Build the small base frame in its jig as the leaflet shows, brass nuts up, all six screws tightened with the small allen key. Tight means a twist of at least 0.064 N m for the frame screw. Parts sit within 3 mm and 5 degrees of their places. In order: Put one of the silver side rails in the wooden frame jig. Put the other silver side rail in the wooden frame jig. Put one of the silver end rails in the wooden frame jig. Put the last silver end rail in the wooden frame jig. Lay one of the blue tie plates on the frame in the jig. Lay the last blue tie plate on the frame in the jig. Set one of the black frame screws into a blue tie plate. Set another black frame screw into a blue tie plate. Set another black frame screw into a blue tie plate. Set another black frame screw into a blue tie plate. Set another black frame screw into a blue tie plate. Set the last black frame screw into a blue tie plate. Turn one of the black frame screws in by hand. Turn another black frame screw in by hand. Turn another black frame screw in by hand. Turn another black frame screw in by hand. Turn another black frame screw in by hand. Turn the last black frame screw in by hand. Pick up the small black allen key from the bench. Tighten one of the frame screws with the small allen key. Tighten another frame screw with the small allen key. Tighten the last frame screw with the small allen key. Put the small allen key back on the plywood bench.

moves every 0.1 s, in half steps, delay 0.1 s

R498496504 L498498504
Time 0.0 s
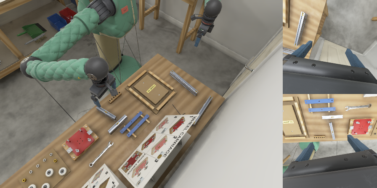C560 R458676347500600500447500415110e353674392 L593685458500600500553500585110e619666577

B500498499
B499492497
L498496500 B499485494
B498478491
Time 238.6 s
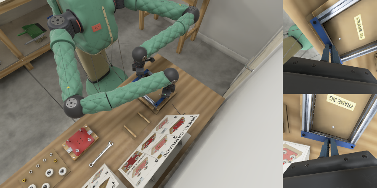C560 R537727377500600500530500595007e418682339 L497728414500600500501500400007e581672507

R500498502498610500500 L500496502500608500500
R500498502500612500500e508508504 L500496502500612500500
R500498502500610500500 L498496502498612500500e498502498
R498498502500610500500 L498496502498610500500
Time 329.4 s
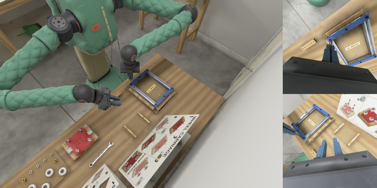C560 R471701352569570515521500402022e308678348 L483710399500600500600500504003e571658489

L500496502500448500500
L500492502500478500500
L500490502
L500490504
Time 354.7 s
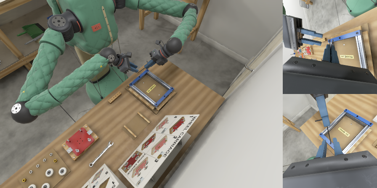C560 R493703411569571515521500402022e354689333 L506701413431571485569571515003e588686537

R512510505
R516514507
R518516507
R516514507
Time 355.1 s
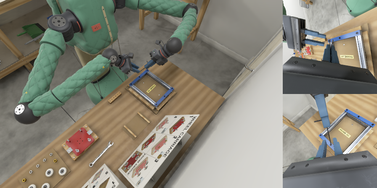C560 R496705412569571515521500402022e357690333 L507701413431571485569571515003e588686538

R514512507
R508508506
R506504504
R502500504500500500500
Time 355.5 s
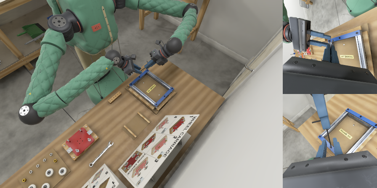C560 R499709412569571515521500402022e361693333 L507701413431571485569571515003e588686538

hold
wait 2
R500496502500500500478
hold
hold
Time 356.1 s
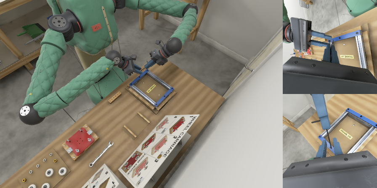C560 R499709412569571515521500402022e361693333 L507701413431571485569571515003e588686538

hold
hold
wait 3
L500498504500500500520
hold
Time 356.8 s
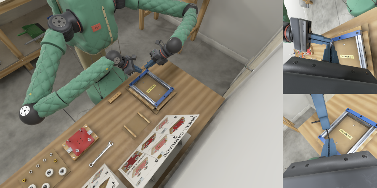C560 R499709412569571515521500402002e361693333 L507701413431571485569571515002e588686538

hold
L498496502
L500494502
L506490504
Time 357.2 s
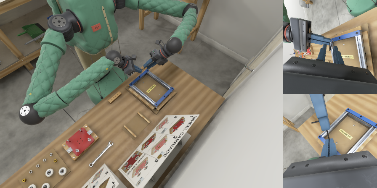C560 R499709412569571515521500402002e361693333 L507701413431571485569571515023e588686538

L514482507
L525474509
R504498500500502502500 L533468512500502496500
R512500493500508506500 L537466516502500494500
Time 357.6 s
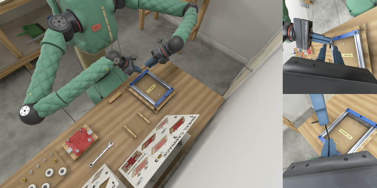C560 R499709412569571515521500402002e361693333 L510698414431571485569571515023e588685539

R529504478501516510500 L541472522503500488500
R546510461501528518500 L543484526505500480500
R561514447501538524500e590490499 L544494530504500472500
R573516438502544530500e606486500 L544498532506500468500
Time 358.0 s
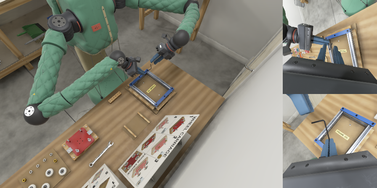C560 R505710407565576508510502401002e369693333 L518693418437577487575564517023e589679542

R577516434502548532500e614488506 L542500536508500466500
R578516430502550532500e615488510 L542500536508500466500
R576516432504550532500e611486514 L542500536508500466500
R577514434508550530500e609492520 L544502536508500464500
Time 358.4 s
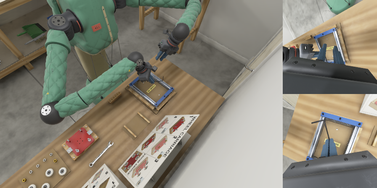C560 R521715393546588491476503403002e390689333 L527693424457590491588544519023e590670546

R577514436513550527500e601494523 L542500536508500464500
R577516436517550527500 L542498534508500466500
R577514438519550525500 L540498532508500468500e498470508
R575514440519550523500 L534498528506500470500e498474506
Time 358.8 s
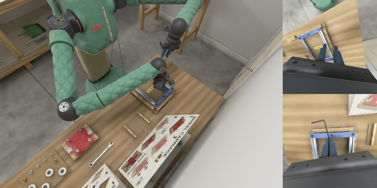C560 R537718379522597488442503418002e411687337 L537694431481598496596519521023e589662550

R569520444517546521500 L525496523505500476500e498480502
R558532453515538517500 L517496515503500484500
R542544466511528513500 L508496508
R523556479506516508500 L500498504502500496500
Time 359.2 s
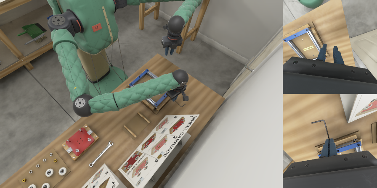C560 R552723367504600497419501441002e428688343 L543694436499600499598502521023e589657553

R510558491502508502500
R502548496
R498534498
R496520500500500500500
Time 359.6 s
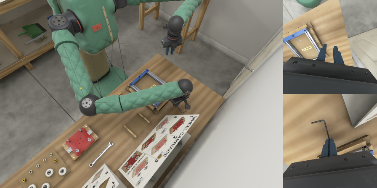C560 R556735364500600500415500448002e431693346 L544694436500600500598500521023e589656553

R498510500
R498504500
R498502500
R496502500
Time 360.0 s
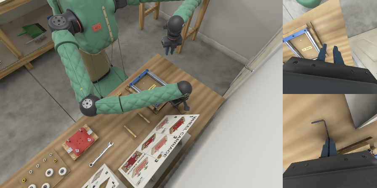C560 R556739364500600500414500448002e431695346 L544694437500600500598500521023e589656553

R496504500
R498508500
R498510500
R498508502
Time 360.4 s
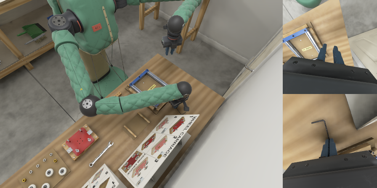C560 R556740364500600500415500448002e431696346 L544694436500600500598500521023e589656553

R496504502
hold
hold
hold
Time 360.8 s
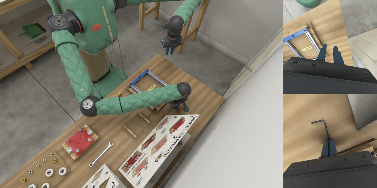C560 R556742364500600500415500448002e431697346 L544694436500600500598500521023e589656553

hold
R498496498
R496496496 L496498496
hold
L494496498
hold
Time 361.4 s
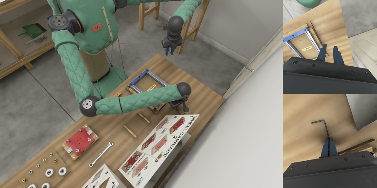C560 R556742364500600500415500448002e430697346 L544694436500600500598500521023e589656552

hold
R496496500500500500520
L498498500
hold
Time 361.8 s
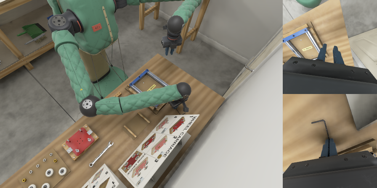C560 R555742364500600500415500448008e430697346 L544694436500600500598500521023e589656552

hold
R498496500
R498490500
R498480500e510490503
R498462500
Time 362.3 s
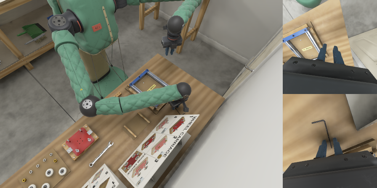C560 R556741364500600500415500448022e430697346 L544694436500600500598500521023e589656552

R496442500
R498426500
R498420500
R498416500
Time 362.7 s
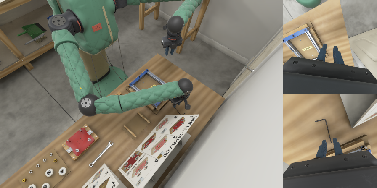C560 R555731364500600500415500448022e431691345 L544694436500600500598500521023e589656552

R498412500e520460505
R496422500e518464505
R496432502e514470505
R498452502
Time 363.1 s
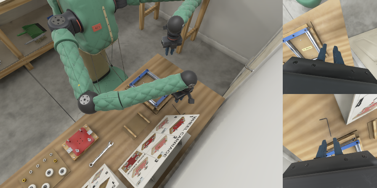C560 R555714364500600500415500448022e433683345 L544694436500600500598500521023e589656552

R498466500
R496484500
hold
hold
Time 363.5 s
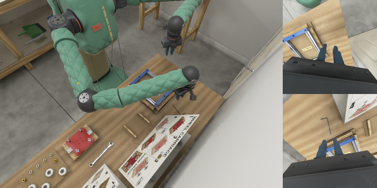C560 R555707364500600500415500448022e433679345 L544694436500600500598500521023e589656552

hold
hold
hold
hold
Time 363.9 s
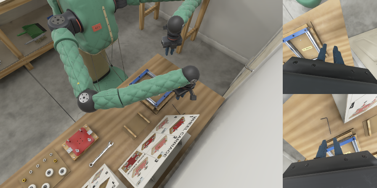C560 R555707364500600500415500448022e433679345 L544694436500600500598500521023e589656552

hold
hold
hold
hold
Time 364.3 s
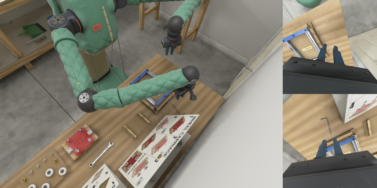C560 R555707364500600500415500448022e433679345 L544694436500600500598500521023e589656552

done
